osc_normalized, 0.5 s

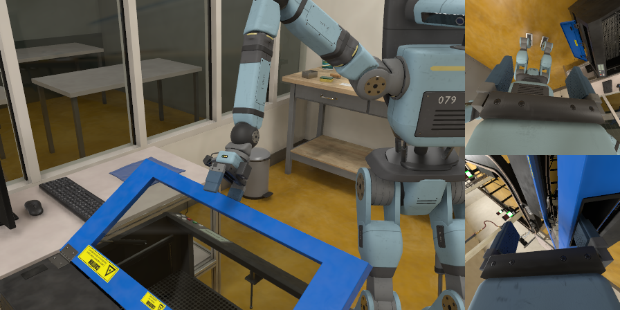R 407 -757 1155, 63 -37 -68, -49 49 -72, 94. L 572 -9 1514, 0 0 -100, 0 -100 0, 94. Camera 1317 -770 1664, -92 4 -40, 4 100 1

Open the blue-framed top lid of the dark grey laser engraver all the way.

[0.327, -0.326, 0.515, 0.169, 0.174, -0.008, -1.00, 0.000, -0.001, 0.000, 0.000, 0.000, 0.000, -1.00]
